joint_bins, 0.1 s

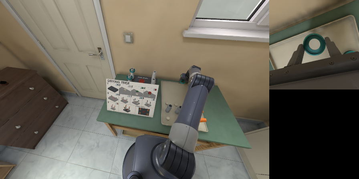R joints 20 75 32 7 51 -19, 765 -227 93, 38 -3 -92, -7 -100 0, 57. Torso joints 508. Base. Head 10 51. Camera 17 165 769, 63 11 -77, 17 -99 0

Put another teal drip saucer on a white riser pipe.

123 120 135 127 131 131 108 128 128 128 128 128 128
